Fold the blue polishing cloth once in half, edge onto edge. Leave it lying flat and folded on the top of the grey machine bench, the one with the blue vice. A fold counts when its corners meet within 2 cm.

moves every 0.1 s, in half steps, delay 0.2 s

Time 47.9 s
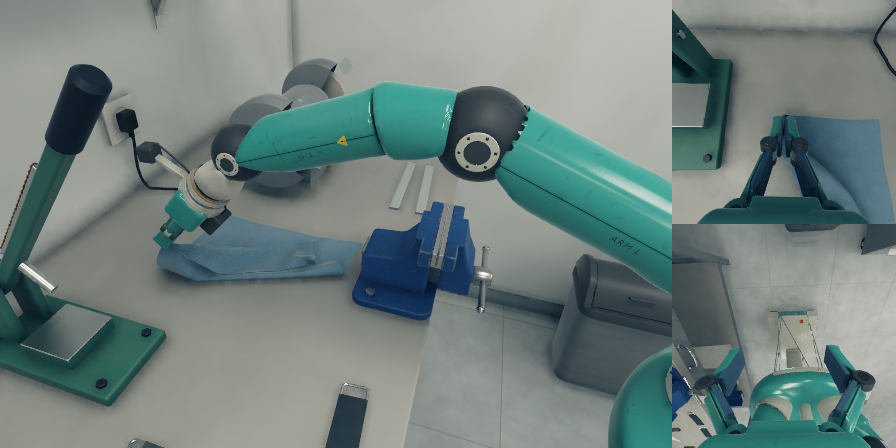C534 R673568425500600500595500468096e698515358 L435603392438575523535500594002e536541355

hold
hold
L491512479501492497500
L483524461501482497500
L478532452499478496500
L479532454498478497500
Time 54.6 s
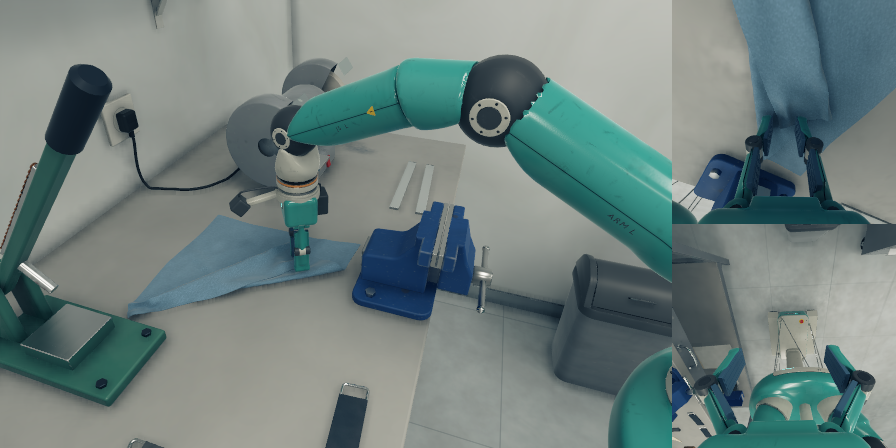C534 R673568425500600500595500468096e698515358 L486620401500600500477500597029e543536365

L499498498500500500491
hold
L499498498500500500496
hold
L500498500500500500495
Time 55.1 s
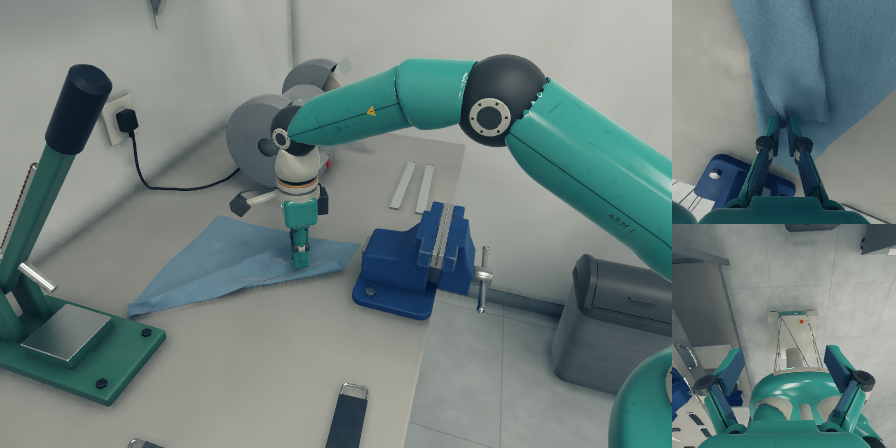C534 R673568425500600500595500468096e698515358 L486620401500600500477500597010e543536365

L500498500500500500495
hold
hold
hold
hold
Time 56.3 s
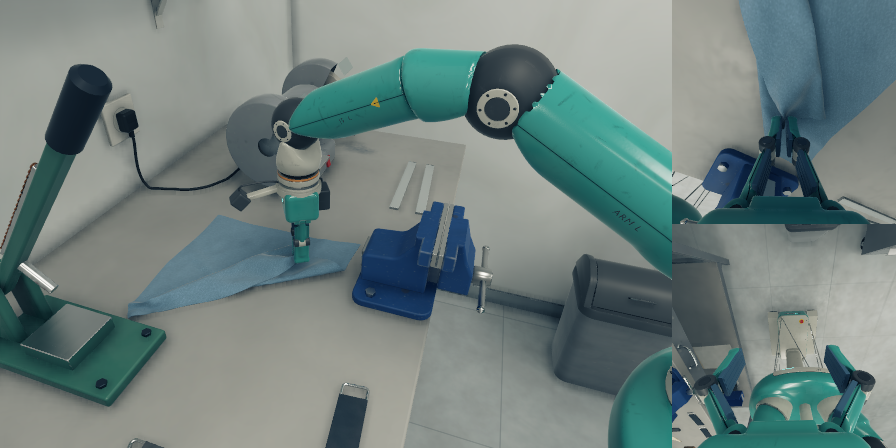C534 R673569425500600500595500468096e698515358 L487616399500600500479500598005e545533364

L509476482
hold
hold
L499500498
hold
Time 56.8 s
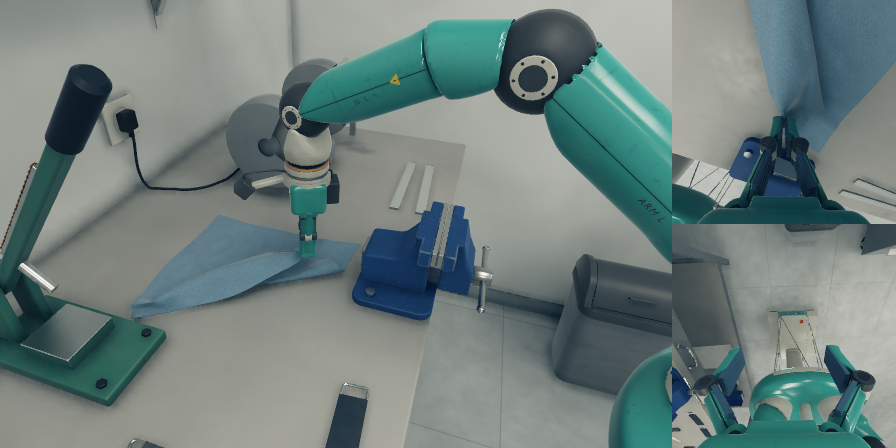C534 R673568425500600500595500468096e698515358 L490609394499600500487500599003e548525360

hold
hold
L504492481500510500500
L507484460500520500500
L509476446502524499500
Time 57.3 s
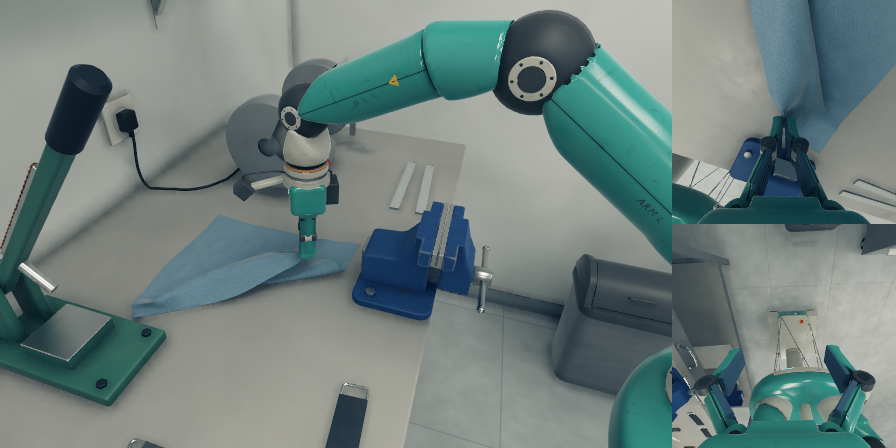C534 R673568425500600500595500468096e698515358 L490609394500600500487500599003e548525360

L510476440502526499500
L509484441500526500500
L507492442498526501500
L502504446499524498500
L498512446499524498500
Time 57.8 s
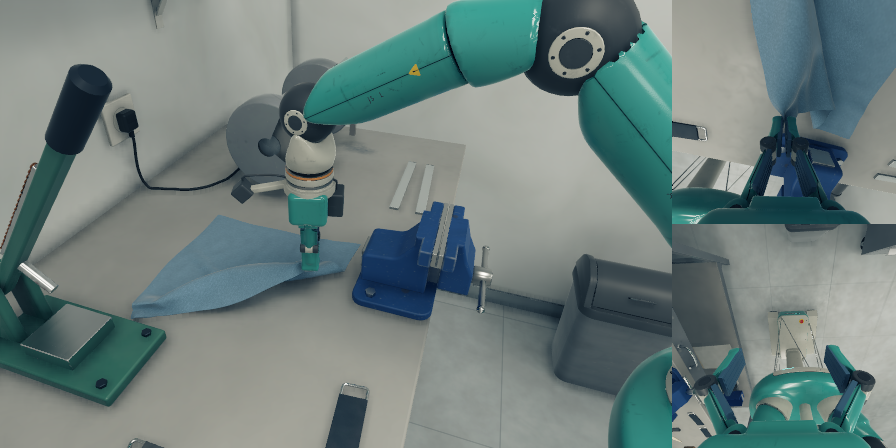C534 R673568425500600500595500468096e698515358 L492605380500600501508499600003e552518353

L498518446500524500500
L496518447500524500500
L497518449500522500500
L495518453498520501500
L495520460498516501500
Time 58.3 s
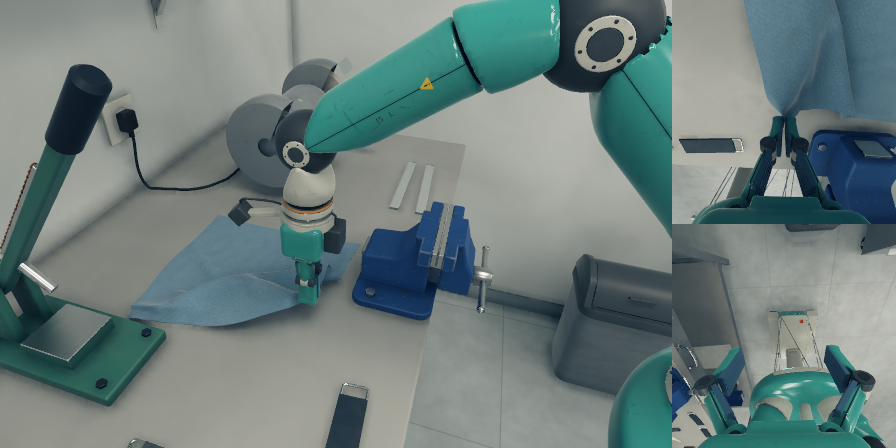C534 R673568425500600500595500468096e698515358 L492609366500600501530499595003e552516348

L495520467500514500500
L494520470500512500500
L493520468500512500500
L493522468500510500500
L493522471500510500500
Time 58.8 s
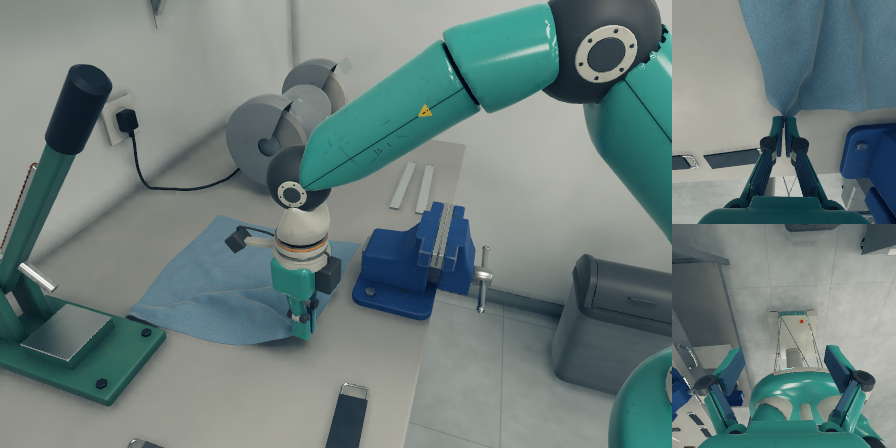C534 R673568425500600500595500468096e698515358 L491614356500600500544500590003e550517345

L494520473498510501500
L494516477500510500511
L497508485500506500500
L498498494500502500517
L500490500
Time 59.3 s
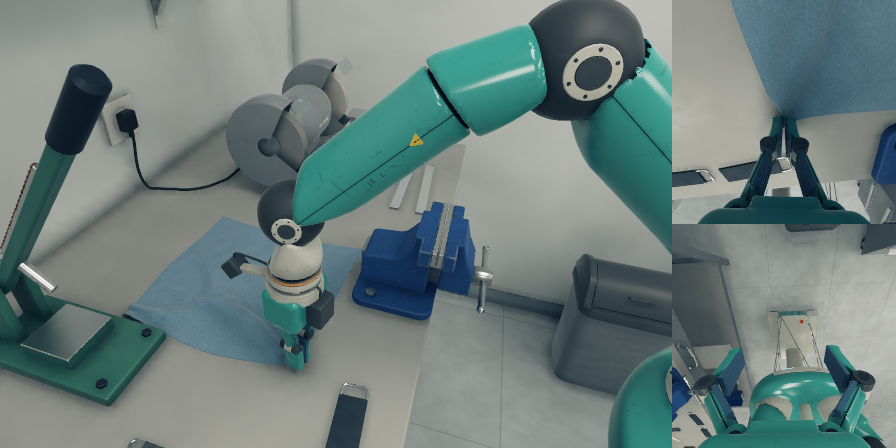C534 R673568425500600500595500468096e698515358 L489621348500600500553500585004e547520343

L500482500500500500506
L497470502
L492460503500504500500
L492458506500514500500
L490460507500524500500
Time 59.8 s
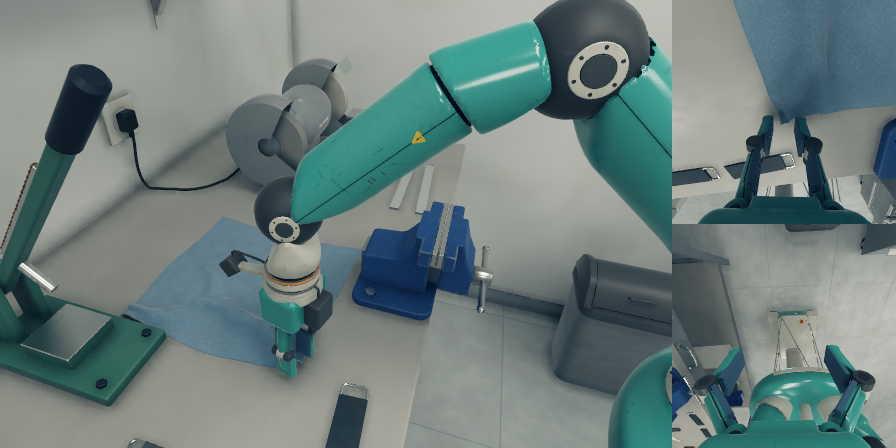C534 R673568425500600500595500468096e698515358 L489619348500600500554500584027e548519342

L490466507500528500500
L490472507500528500500
L492480506500522500500
L493484504500516500500
L497490502500510500500
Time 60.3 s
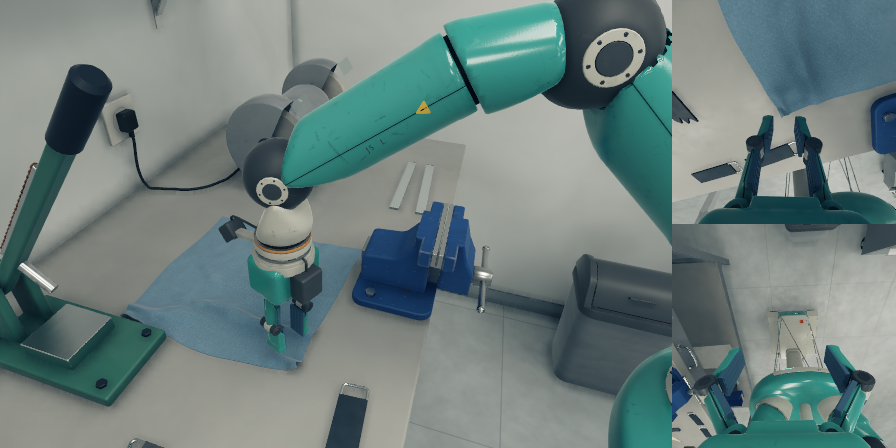C534 R673568425500600500595500468096e698515358 L486608349500600500570500572027e550517342

hold
hold
hold
L487500521502496503503
L474500544507492507508
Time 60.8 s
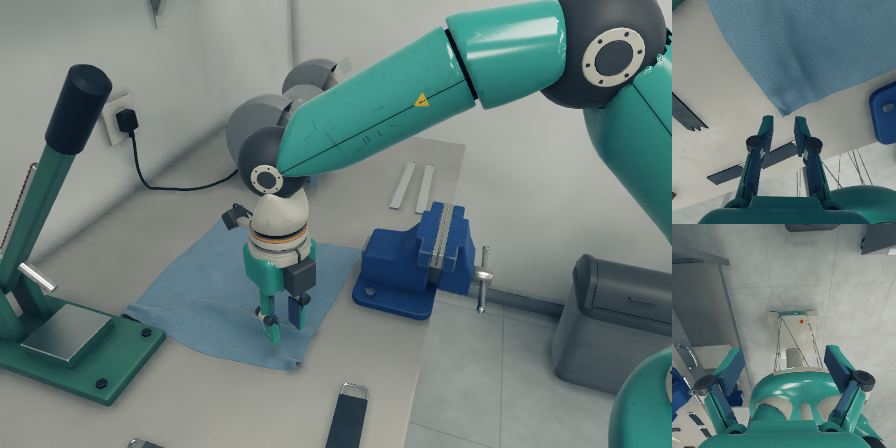C534 R673568425500600500595500468096e698515358 L485606350500600500575500566027e550517343

L461502564509488511500
L455502576511486512511
L451500585512486514500
L449500589513484516504
L447502590514484517500
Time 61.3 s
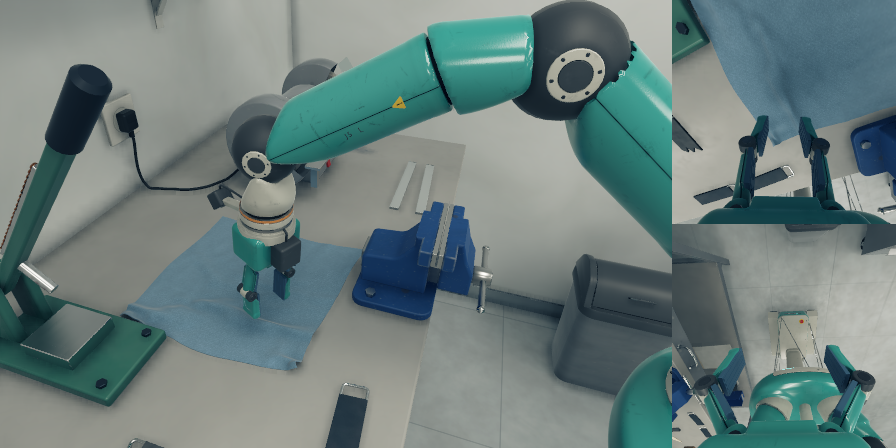C534 R673568425500600500595500468096e698515358 L476607365492599507569501573040e547521346

L446502589514484517505
L447500586513484516500
L450502584513486516500
L459508575513488516500
L467512565511490517500
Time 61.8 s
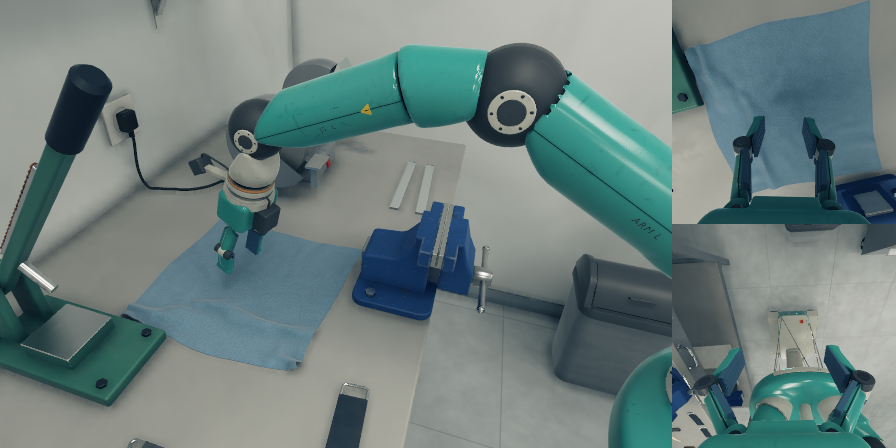C534 R673568425500600500595500468096e698515358 L463608389477596515557501582049e542531354

L473520557510492515500
L478526553510492515500
L482528548508494516500
L484526544507494514500
L488528529507496510500
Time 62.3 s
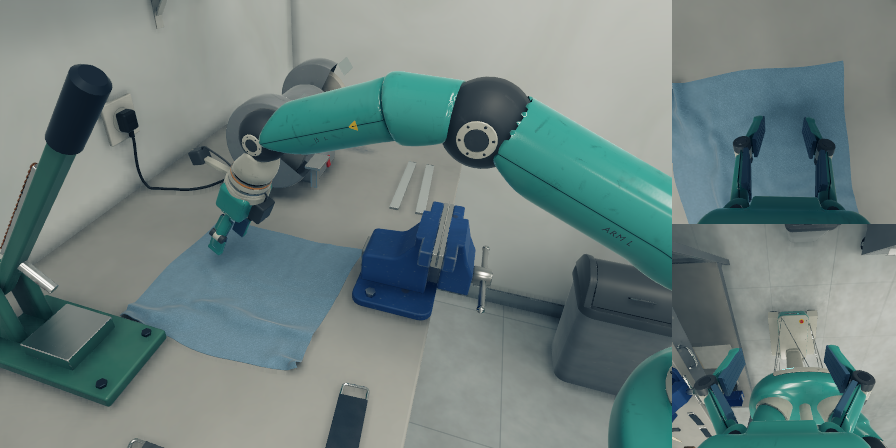C534 R673568425500600500595500468096e698515358 L455613406463590522550500587049e539541362

L492526517504498507500
L496526505
L497522502
L490512507
L483502514
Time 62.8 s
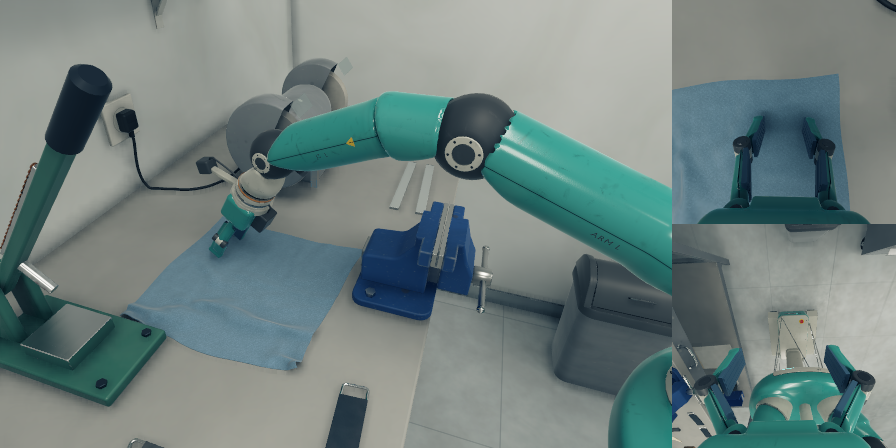C534 R673568425500600500595500468096e698515358 L453621412456587524548500588049e538547365

L478502517
L481498515
L493478504
L506454491499502498496
L519438463496506493500
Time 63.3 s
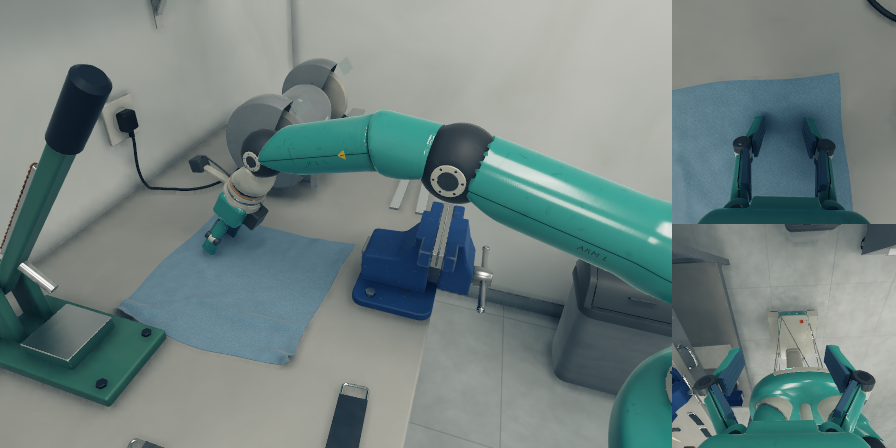C534 R673569425500600500595500468096e698515358 L449621415456587524548500588049e536556368

L533444437490510485493
L541454417487512480500
L547464408486514476495
L548468403485516474500
L548472403483516475497
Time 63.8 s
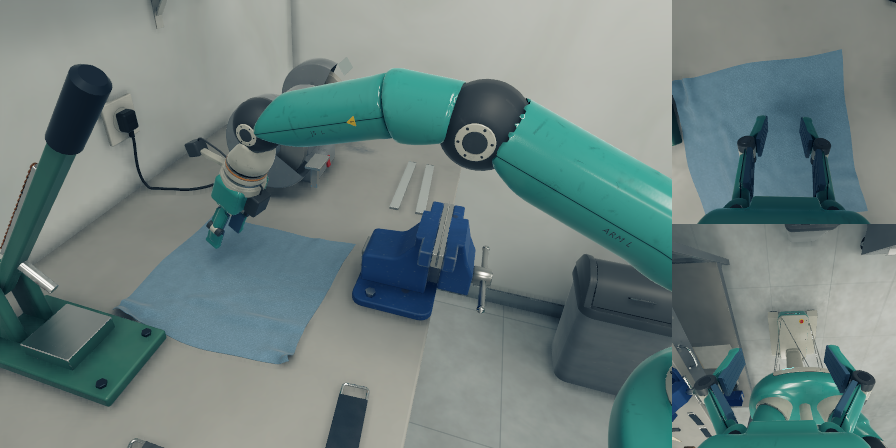C534 R673568425500600500595500468096e698515358 L456608401467592520554501584040e539542361

L550482402484516479500
L554494404485518481500
L555504403486518483500
L555510406487518484495
L551512411488518486500
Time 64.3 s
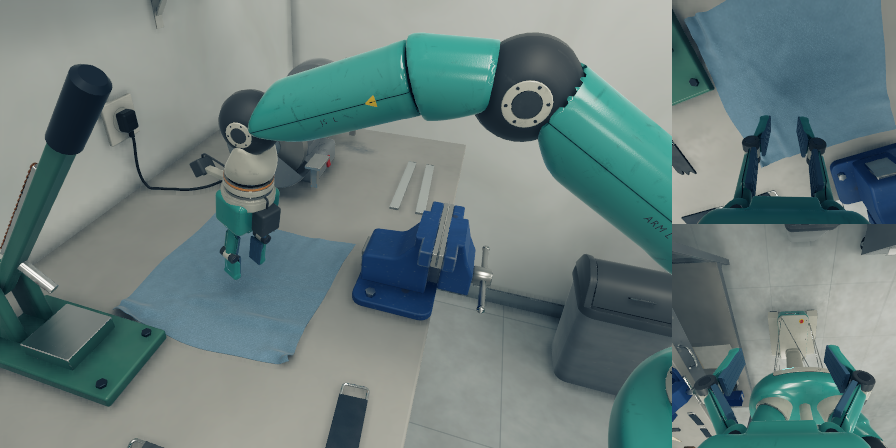C534 R673568425500600500595500468096e698515358 L469604376487599510567501574034e543528351

L547510418487516487500
L538508434489512491500
L528506452493508493500
L516502473497506495500
L506500491498502497500
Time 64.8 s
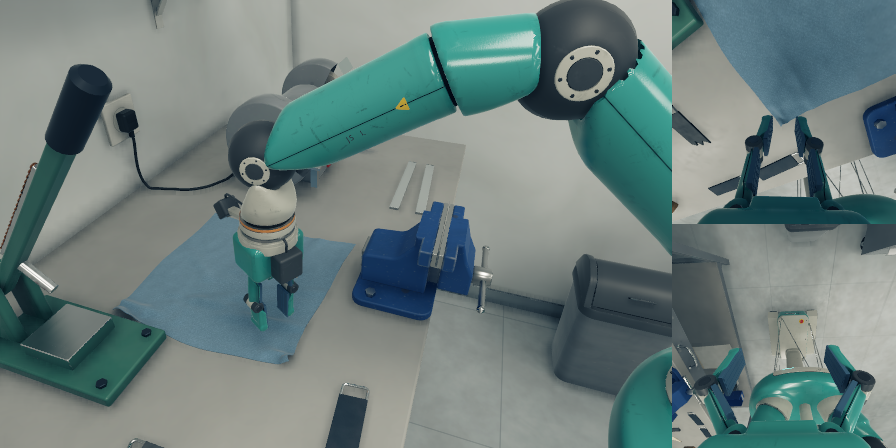C534 R673568425500600500595500468096e698515358 L481607355498600502576500565029e547520344

hold
L500498500
L499500498
L491516497500498500500
L483534497500496500500
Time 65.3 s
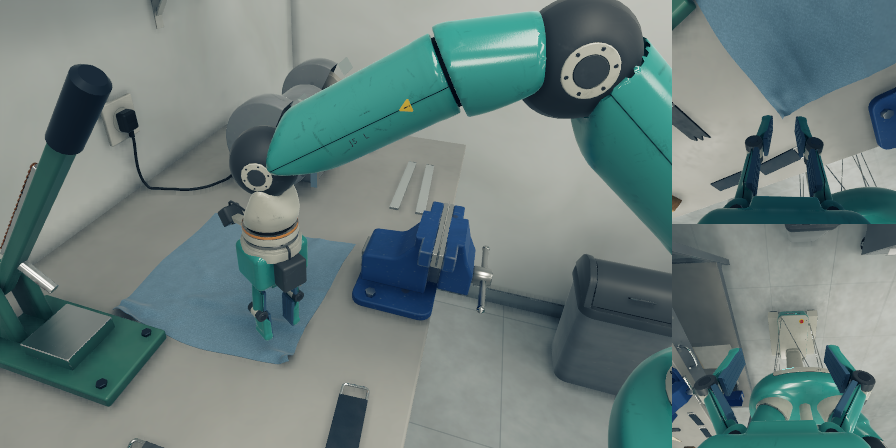C534 R673568425500600500595500468096e698515358 L482607353500600500577500564029e547520344

L481542496500496500500
L483540497500496500500
L491534497
L493528497
L497526499
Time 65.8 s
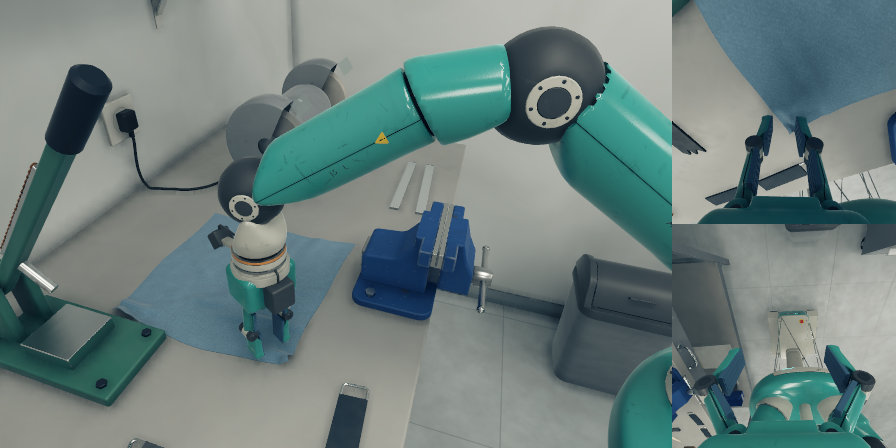C534 R673568425500600500595500468096e698515358 L479617352500600500575500566029e543526344

L500522500500500500492
hold
hold
L500500500500500500490
L500500500500500500490
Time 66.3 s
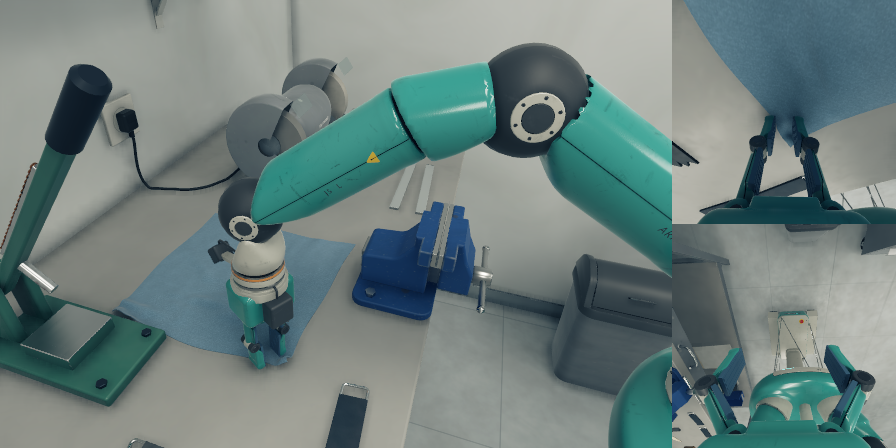C534 R673568425500600500595500468096e698515358 L478622352500600500575500566022e540529344

hold
hold
L500500500500500500496
hold
hold
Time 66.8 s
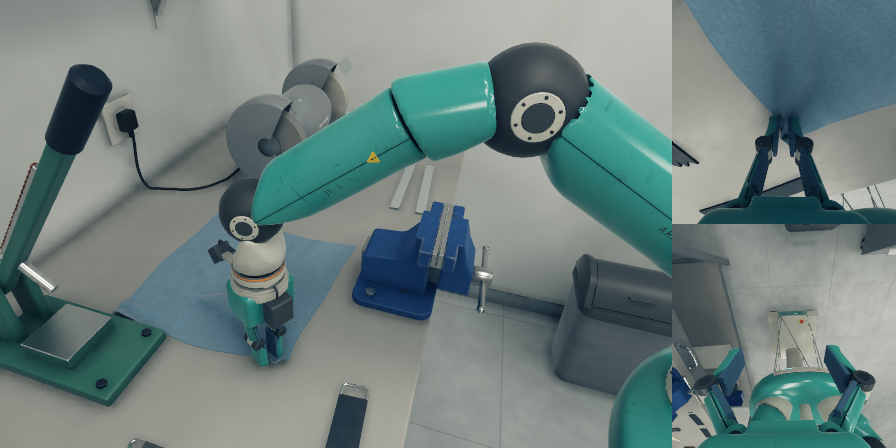C534 R673568425500600500595500468096e698515358 L478622352500600500575500566010e540529344

hold
L501500497500500500497
hold
L500500500500500500505
hold
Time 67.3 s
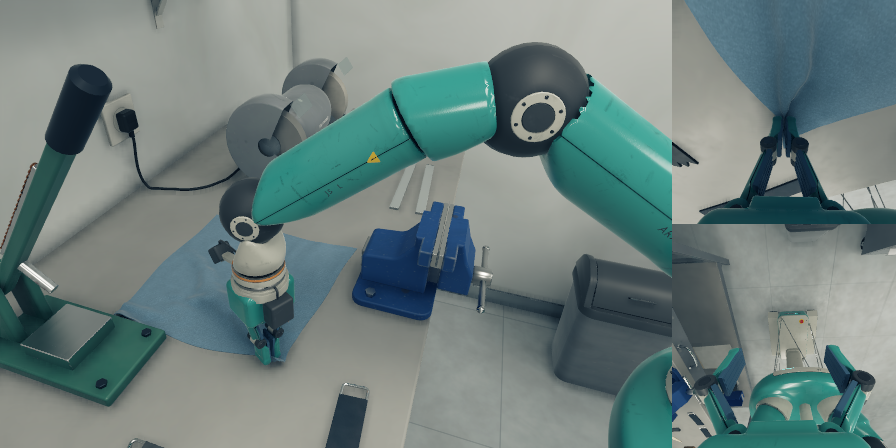C534 R673568425500600500595500468096e698515358 L478622352500600500575500566002e540529344

L500500500500500500495
hold
hold
hold
hold
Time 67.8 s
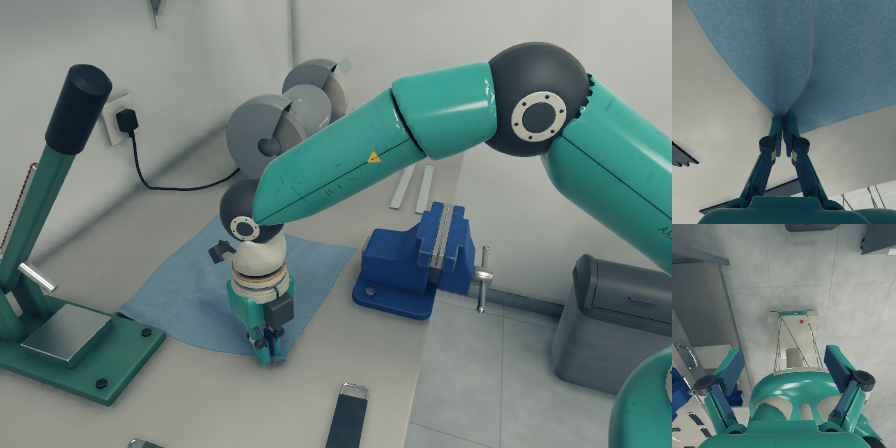C534 R673568425500600500595500468096e698515358 L478622352500600500575500566004e541529344

hold
L500486500500494500500
L500462500500486500500
L502440506500478500500
L504430514500472500500
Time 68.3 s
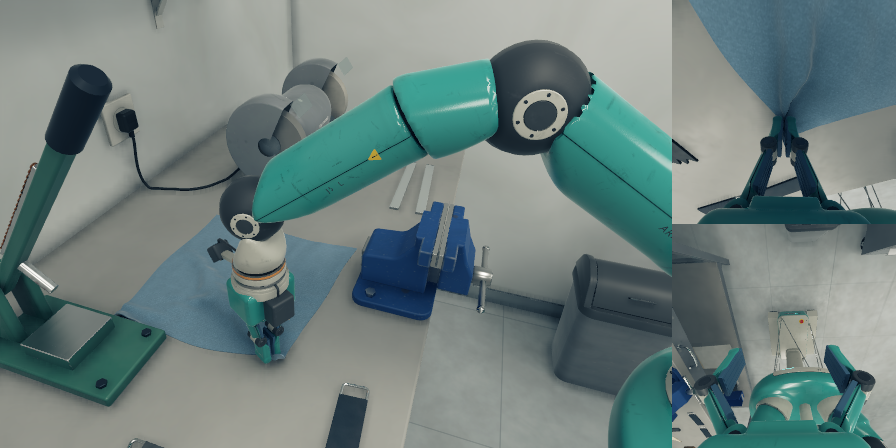C534 R673568425500600500595500468096e698515358 L478620352500600500573500568002e541528344

L509430525500470500500
L515436533502470499500
L519446543502470499500
L523452552499470498500
L527460559497472499500
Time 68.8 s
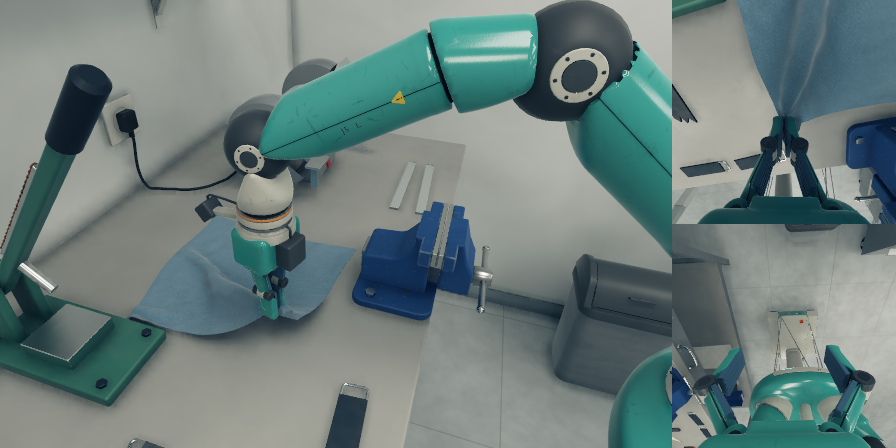C534 R673568425500600500595500468096e698515358 L480605357499600500555500583002e547521345

L529470565496472501500
L528480560490474499500
L523486552486478500500
L514492536488486501500
hold
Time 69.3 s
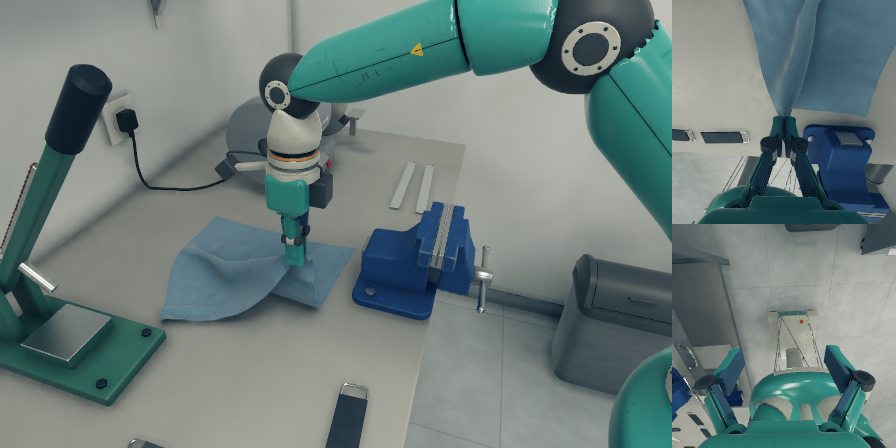C534 R673568425500600500595500468096e698515358 L488595374500600494530505595002e552517351

L501498502
hold
hold
hold
hold
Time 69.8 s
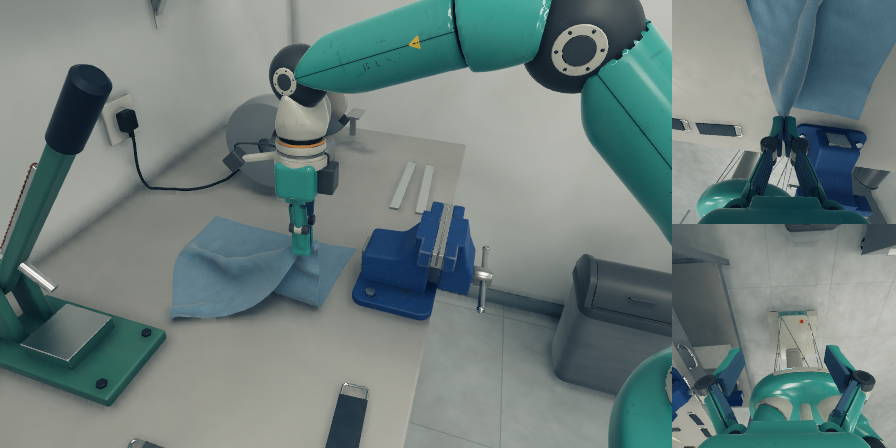C534 R673568425500600500595500468096e698515358 L489595378500600491526509596002e552518354

hold
L507498510491494501500
L514500522484490501500
L519502533479488502500
L519504535478486503500
L520506537476484504500
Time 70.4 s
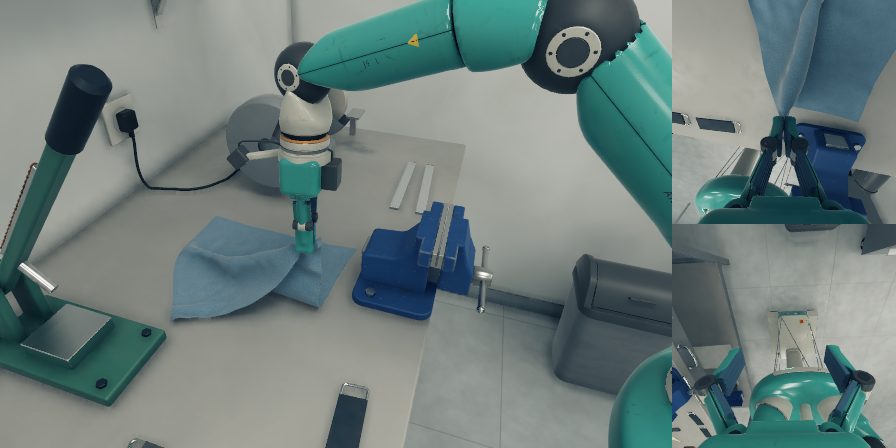C534 R673568425500600500595500468096e698515358 L491595380500599485522515596002e552519356

L520510537476484504500
L518514538477486506500
L518516538477486506500
L517516537477486506500
L516520535477486506500
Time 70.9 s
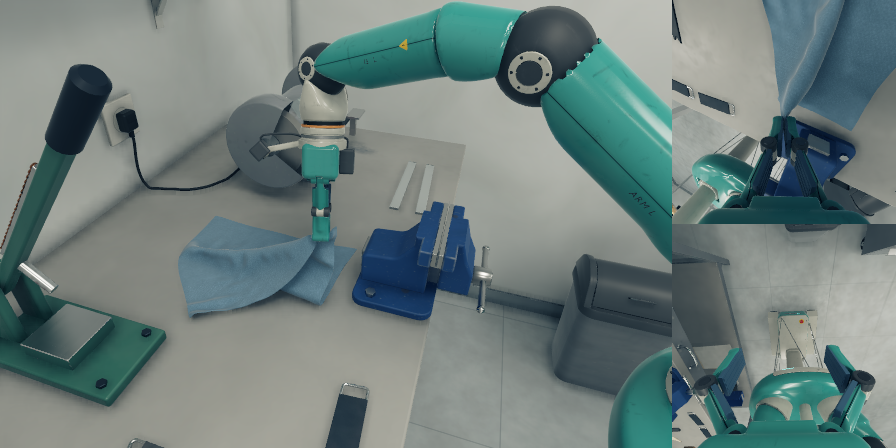C534 R673568425500600500595500468096e698515357 L496598390499594465509535593002e551526367

L517522532478486507500
L516526530478486510500
L514526529479488512500
L513528527480488513500
L513528523484488516500
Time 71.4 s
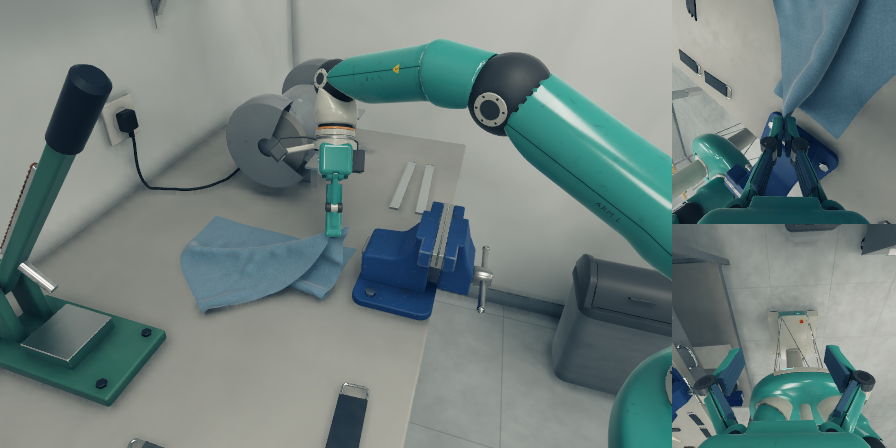C534 R673568425500600500595500468096e698515358 L501603399499584446493554584002e551541380

L512528518489488519500
L510524515492490520500
L508524512493490519500
L506526513496492515500
L507530510496496512500
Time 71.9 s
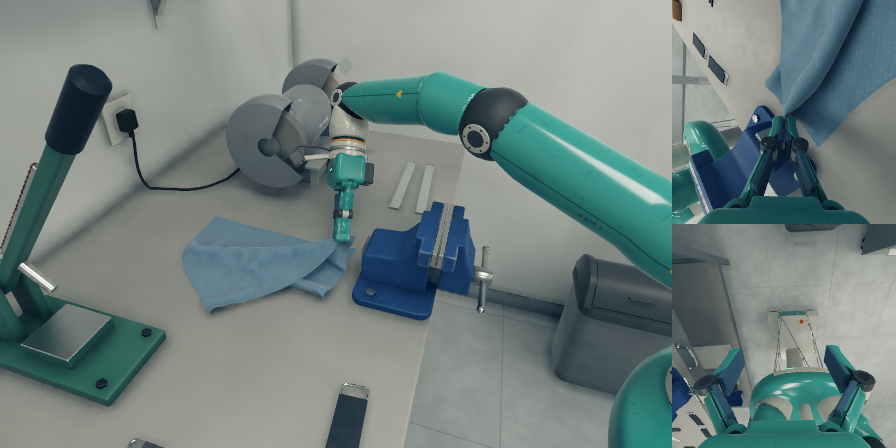C534 R673568425500600500595500468096e698515358 L504611405494576436477562575002e553553388

L506528508
L504522507499500506500
L502512503
hold
hold
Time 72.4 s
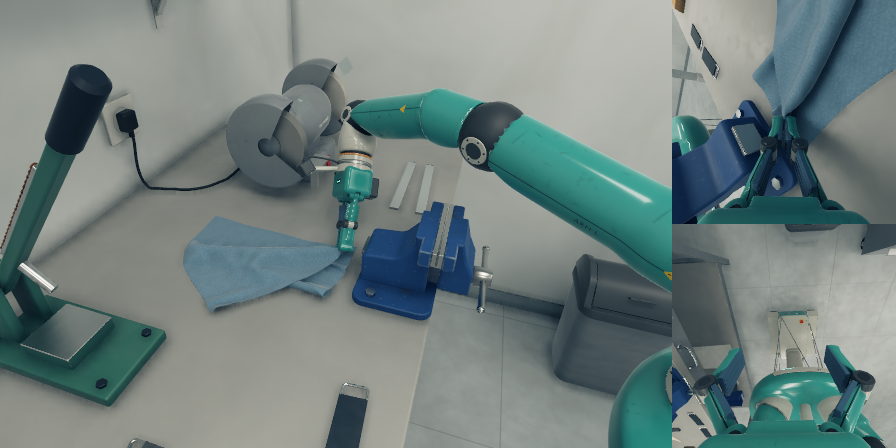C534 R673569425500600500595500468096e698515358 L506618408489573432467562572002e554558392

hold
L501498502
L502498506
L503498508
L502496506500500500511
L503494501
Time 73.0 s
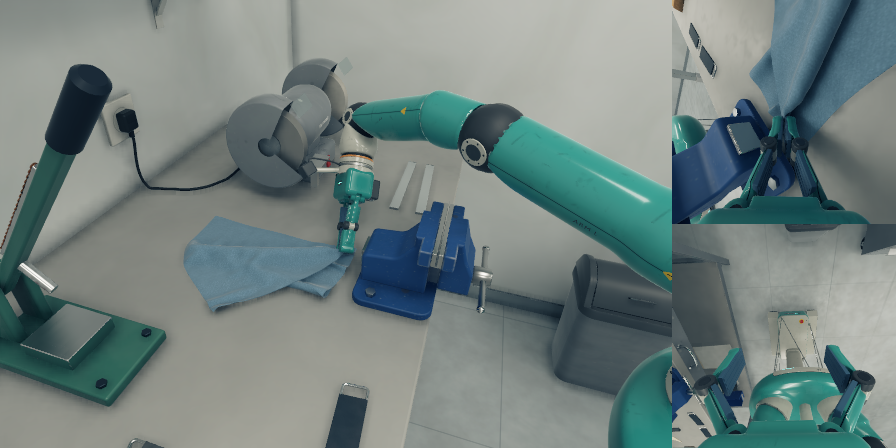C534 R673568425500600500595500468096e698515358 L506620409488573432466561572002e555559392

L504492495500500500514
L504484499
L504476509500500500504
L498462516504504499500
L492450513511510498506
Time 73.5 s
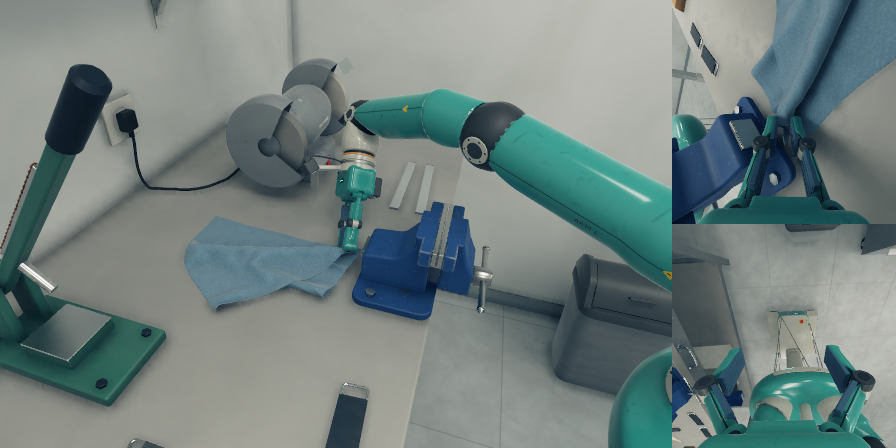C534 R673568425500600500595500468096e698515358 L507618409488572432467561572016e555558392

L479440504518516498500
L467440493524520496505
L448452472526522495500
L433466453526524495505
L425474445527524497500
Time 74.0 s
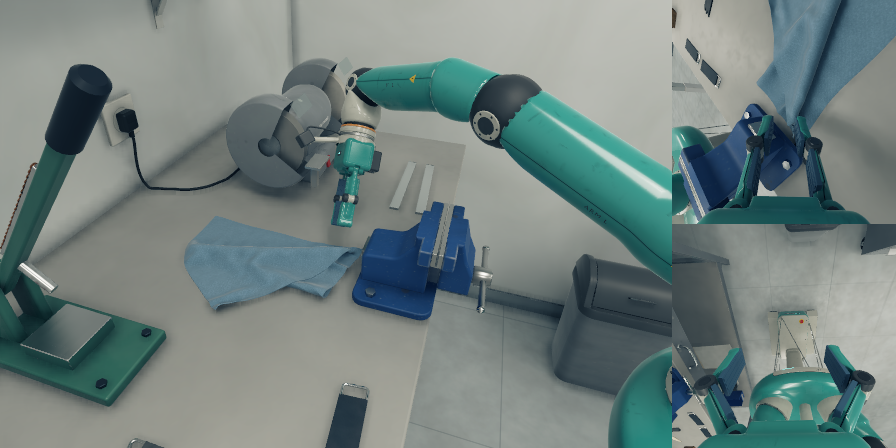C534 R673569425500600500595500468096e698515358 L505607412483579441474555580027e556546388

L423476443527522497505
L424478440527522497500
L422482441527524497500
L421490440526522495500
L422500437524520496500
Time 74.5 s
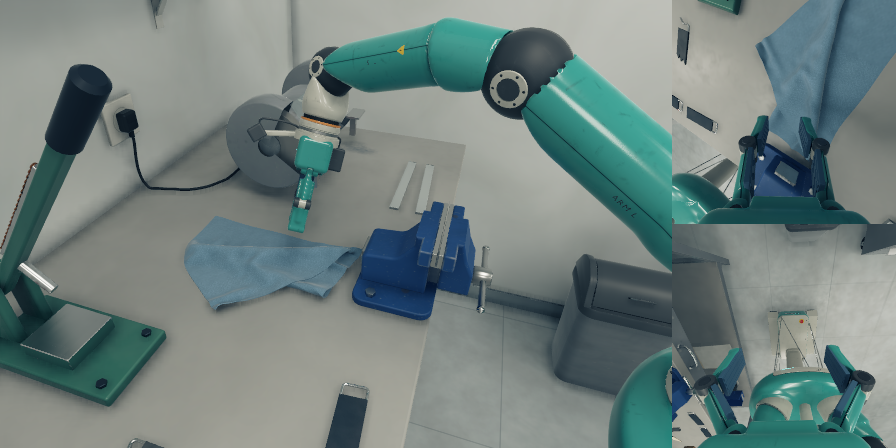C534 R673568425500600500595500468096e698515358 L484599398477592468497532595040e551530371

L422508437522520497500
L425510437521520498500
L429510441519518499500
L437510448516516499500
L451508458513512498500
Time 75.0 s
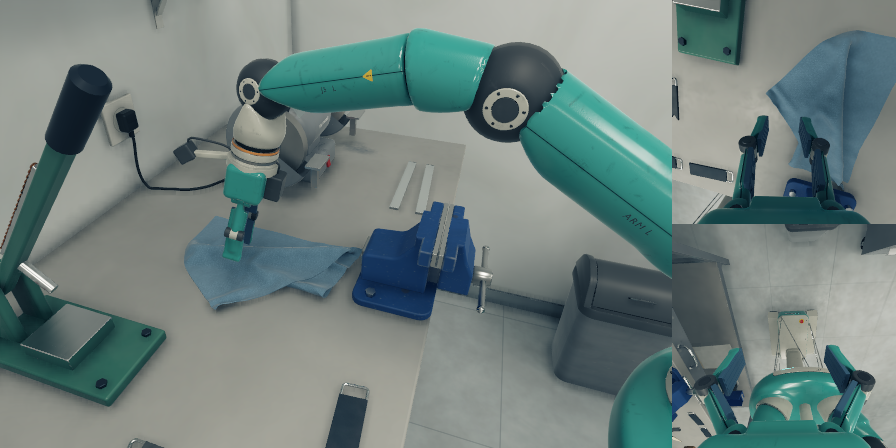C534 R673568425500600500595500468096e698515358 L463599382477597493516511598040e542533358

L463506470511510498500
L480502484
L494500494
hold
hold
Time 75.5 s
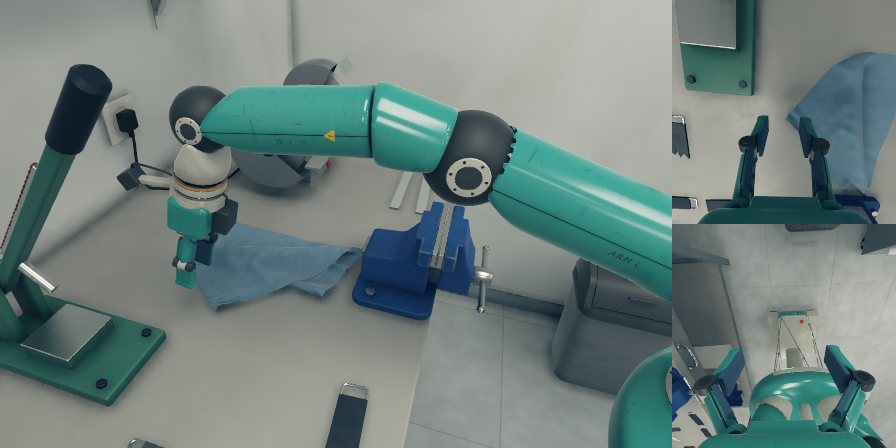C534 R673568425500600500595500468096e698515358 L451602372479598506527500596040e533546351

L503522505499502498500
L508548509498504494500
L512562511499504491500
L511558512497504492500
L508548509
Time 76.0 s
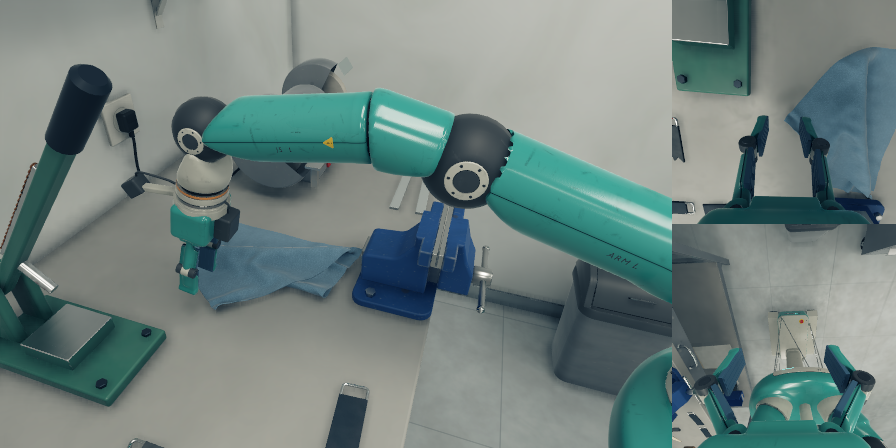C534 R673568425500600500595500468096e698515358 L452607373481598506528500596040e533548351

L505540504499502498500
L502532499
L500528500502500499490
L501514504
L503502508500500500480
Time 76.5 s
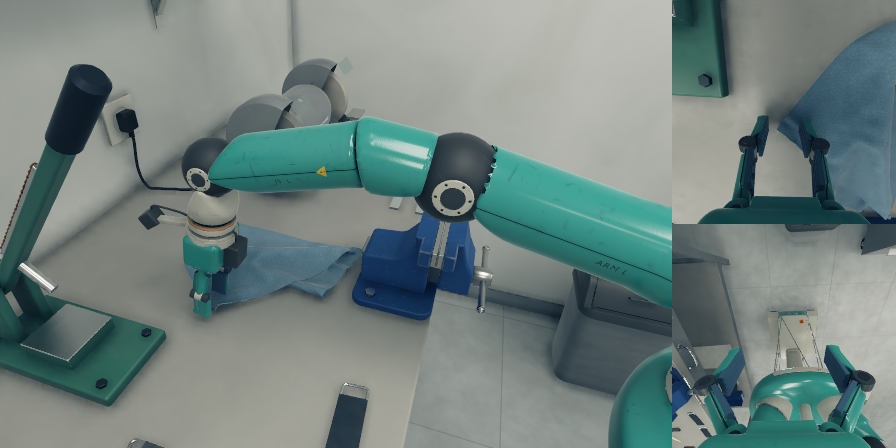C534 R673568425500600500595500468096e698515358 L454619375485599505530500595040e531553353

L504500509
L502500511500500500490
L502500511500500500490
L503500512500500500492
L503500512500500500496
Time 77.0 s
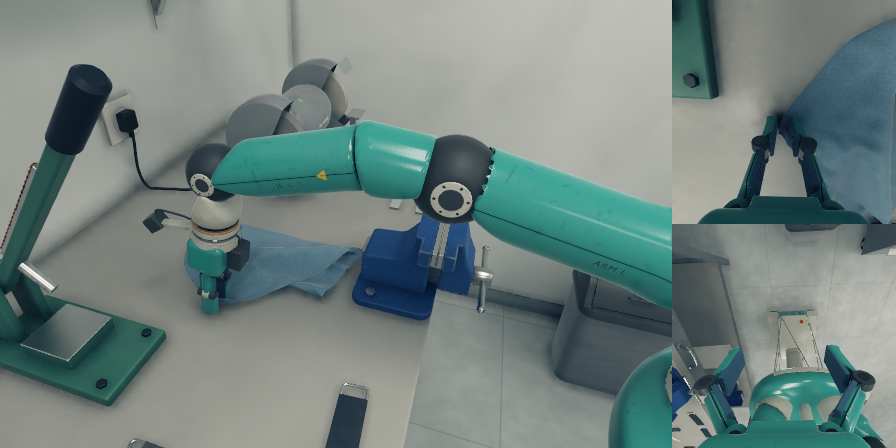C534 R673568425500600500595500468096e698515358 L455622377485599505530500595018e531554354

L502500511
hold
L501500502
hold
hold
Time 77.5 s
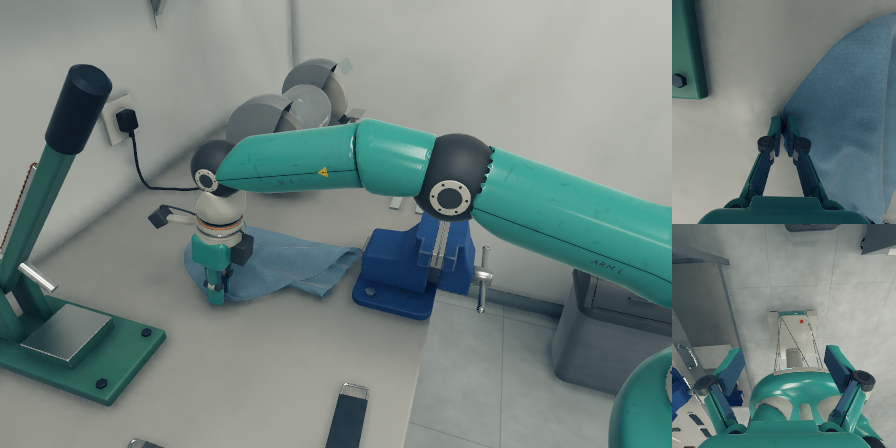C534 R673568425500600500595500468096e698515358 L455622380485599505530499595007e532554355

hold
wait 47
L500498500
L499486503502494503500
L501474509507488510500
L503464515509484513500
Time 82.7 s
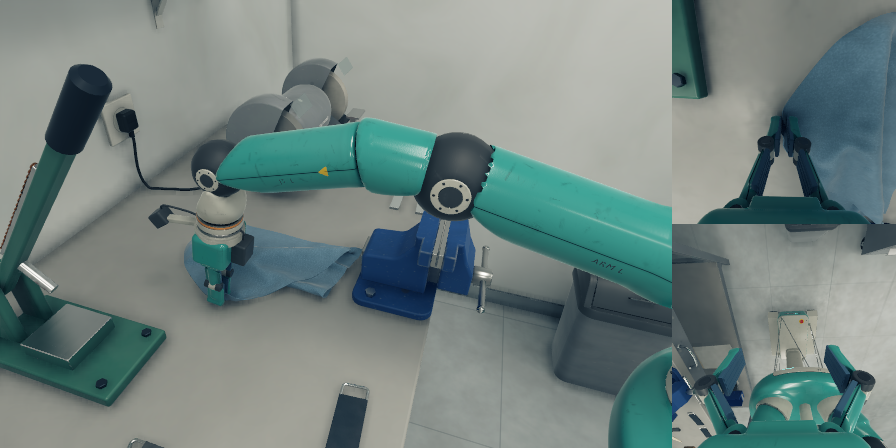C534 R673568425500600500595500468096e698515358 L456622380485599505530499596007e532553355

L502462521512482514500
L497468531513482513500
L494474538513482513500
L492478546515482512500
L492478553518482512500
